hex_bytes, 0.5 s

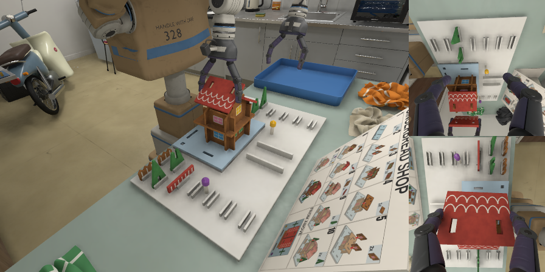R 22 297 595, -12 98 -17, -76 2 65, 122, tips 0 -70 146, 0 68 147. L 273 297 804, -22 94 -27, 79 1 -62, 100, tips 0 59 146, 0 -58 146. Base. Camera 528, -4 61 79, 100 7 0

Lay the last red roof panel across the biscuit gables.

76682A8BE7E683179026E80080080080080080080180180080080080034E800800800800800800800800800
